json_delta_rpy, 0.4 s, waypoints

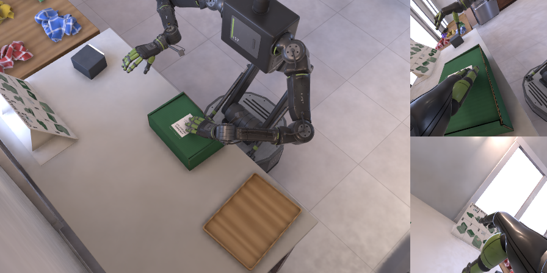R 487 -258 961, 71 -5 -71, 71 -5 71, 96, tips 15 -12 123, 21 105 125, 4 107 125, -13 107 122, -28 105 102. L 441 145 853, -11 -5 -99, -10 99 -4, 29, tips 55 -104 75, 27 -143 97, 15 -153 101, -17 -146 94, -40 -123 85. Base. Camera 1139 808 2506, -36 -35 -87, -72 70 1

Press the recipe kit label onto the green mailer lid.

{"right": {"position": {"x": 0.9, "y": 0.1, "z": -0.3}, "rotation": {"roll": 0.0, "pitch": 0.1, "yaw": 0.0}, "thumb": {"thumb_x": 0.1, "thumb_y": -0.1, "thumb_z": 0.0}, "index": {"index_x": 0.0, "index_y": 1.7, "index_z": -0.7}, "middle": {"middle_x": 0.1, "middle_y": -0.3, "middle_z": -0.3}, "ring": {"ring_x": 0.1, "ring_y": -0.7, "ring_z": 0.0}, "little": {"little_x": 0.6, "little_y": 0.4, "little_z": -0.4}}, "left": {"position": {"x": 21.2, "y": 0.3, "z": -5.0}, "rotation": {"roll": 2.8, "pitch": 1.0, "yaw": 0.9}, "grip": 0.16, "thumb": {"thumb_x": 0.2, "thumb_y": -0.8, "thumb_z": -0.6}, "index": {"index_x": -0.6, "index_y": 0.5, "index_z": -0.5}, "middle": {"middle_x": -14.6, "middle_y": 9.9, "middle_z": 10.5}, "ring": {"ring_x": -0.2, "ring_y": 1.5, "ring_z": 3.2}, "little": {"little_x": 0.1, "little_y": 0.6, "little_z": 0.6}}, "base": {"forward": 0.2, "left": 0.7, "turn_left": 0.0}}
